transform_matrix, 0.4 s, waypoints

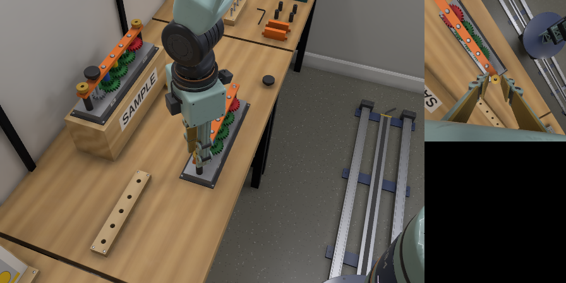R 617 -87 110, 0 0 -100, -73 68 0, 37. Camera 379 448 878, 22 -58 -78, -94 -35 0
matrix: -0.679 -0.734 0.001 0.617 -0.734 0.679 -0.002 -0.087 0.001 -0.002 -1.000 0.110; gripper: 0.037

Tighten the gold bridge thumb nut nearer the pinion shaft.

matrix: -0.080 -0.997 0.003 0.617 -0.997 0.080 -0.001 -0.088 0.001 -0.003 -1.000 0.111
